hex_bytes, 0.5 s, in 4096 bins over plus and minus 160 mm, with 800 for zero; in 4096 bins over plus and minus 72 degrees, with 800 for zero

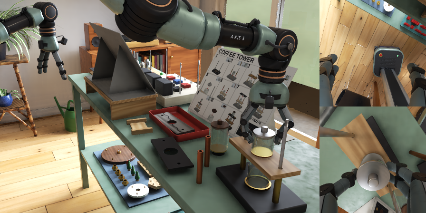R 260 363 737, 0 100 0, -97 0 25, 46, tips 0 -32 146, 12 32 146, -12 30 146. L -426 332 1253, 0 100 0, 77 0 -64, 126, tips 0 75 145, 12 -74 147, -12 -74 147. Base. Camera 525, 0 36 93, 100 0 0

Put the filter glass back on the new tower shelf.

7FE8028078008008006498006E77FF8008E98088008F5808800800800800800800000800800800800800800800800800800800800
